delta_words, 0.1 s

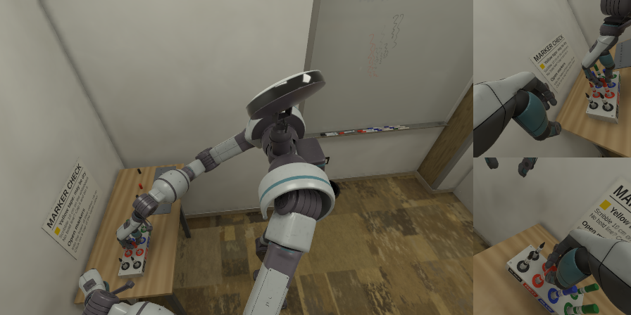R -550 1122 603, -2 100 0, -94 -2 -33, 6, tips 22 45 154, 34 72 154, 8 69 154. L -573 1008 363, -25 95 17, 73 30 -62, 40, tips 21 -28 153, 34 -88 154, 9 -88 154. Base. Camera 2056, -3 69 72, 100 5 0

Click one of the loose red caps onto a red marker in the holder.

R up 6 tipaway 0 close 6t500511497i498496498m500493497 L left 1 open 1t500500500i500501500m500501500 B500500500
